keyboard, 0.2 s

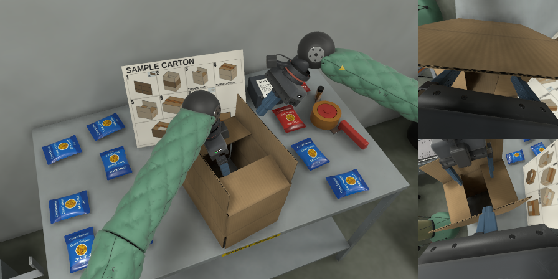R 153 751 667, -55 80 -23, -39 0 92, 0. L 34 837 581, 20 98 8, -38 1 92, 108. Base. Camera 1110, 1 80 60, 100 -2 0

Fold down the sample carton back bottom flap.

L> a1 f19 s1
